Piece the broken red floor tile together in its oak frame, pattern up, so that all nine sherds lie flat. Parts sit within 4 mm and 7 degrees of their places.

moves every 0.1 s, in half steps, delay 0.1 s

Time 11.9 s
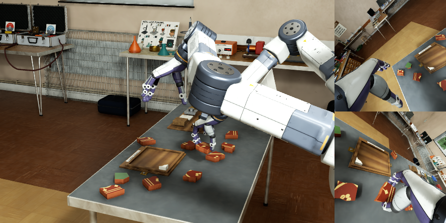C518 R537650618507600507433500574052t514511624i523578626m506578625r490543556l478542551e612549618 L501590560500600500594500466096t515512623i521394624m504394625r487393622l472396602e527557469

hold
hold
hold
hold
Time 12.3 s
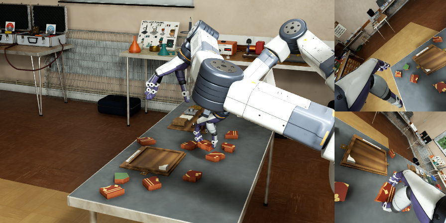C518 R538650619507599507433500574052t514511624i523578626m506578625r490543556l478542551e612549619 L501590560500600500594500466096t515512623i521394624m504394625r487393622l472396602e528557470

hold
hold
hold
hold
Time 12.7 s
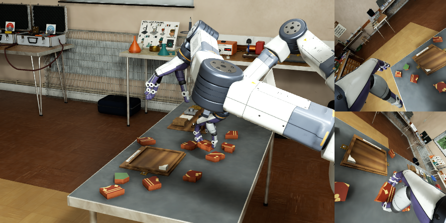C518 R538650620507599507433500574052t514511624i523578626m506578625r490543556l478542551e612549619 L502590561500600500594500466096t515512623i521394624m504394625r487393622l472396602e528557470

hold
hold
hold
hold
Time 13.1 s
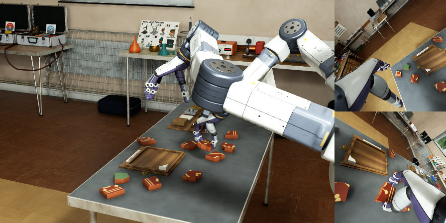C518 R538650619507599507433500574052t514511624i523578626m506578625r490543556l478542551e612549619 L502590561500600500594500466096t515512623i521394624m504394625r487393622l472396602e528557470

R502498501 B500500501
R505498504 B500500502
R508500506500502500500t502523497m500488497 B500500504
R510500507 B500500505
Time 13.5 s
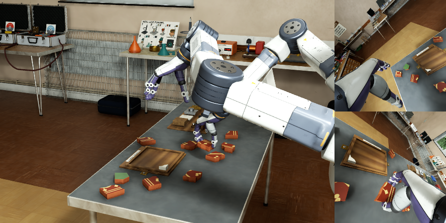C518 R538650619507599507432500574052t514511624i523578626m506578625r490543556l478542551e612549619 L501590561500600500594500466096t515512623i521394624m504394625r487393622l472396602e528557470

R511500508500502500500 B500500505
R513500509500504500500 B500500506
R515500511 B500500508
R516498512500504500500 B500500509
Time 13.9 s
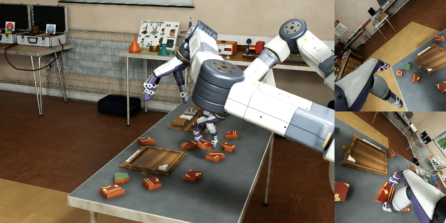C518 R538650620507599507433500574052t514511625i524578626m506578625r490543556l478542551e612549620 L500590558500600500595500468096t515512623i521394624m504394625r487393622l472396602e528557467

R519498514500504500500 B500500510
R521500515500504500500 B500500510
R523500516500504500500 B500500511
R526500519500506500500 B500500512
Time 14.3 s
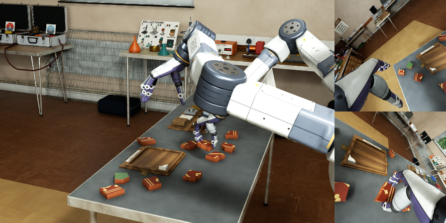C518 R538650619507599507433500574052t514511625i524578626m506578625r490543556l478542551e612550621 L498590554500600500596500471096t515512623i521394624m504394625r487393622l472396602e529557464

R525498520500506500500 B500500514
R528498523500506500500 B500500515
R529500521500506500500 B500500515
R531500522500508500500 B500500515
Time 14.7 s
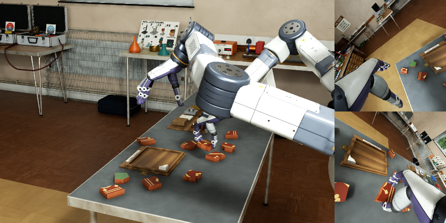C518 R538650620507600507432500574052t514511625i524578626m506578625r490543556l478542551e613550622 L495590548500600500597500475096t515512623i521394624m504394625r487393622l472396602e530557459

R532500523500508500500 B500500516
R534498525501506498500 B500500517
R536498526501506498500 B500500518
R536498529500508500500 B500500519
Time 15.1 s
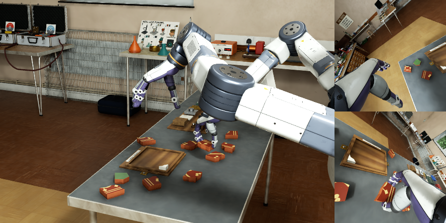C518 R538650620508599507432500574052t514511625i524578626m506578625r490543556l478542551e613552624 L493590541500600500598500479096t515512623i521394624m504394625r487393622l472396602e531557454

R537500527500508500500 B500500519
R539500528500508500500t503523497 B500500519
R539500531500510500500 B500500520
R541500532500510500500 B500500521
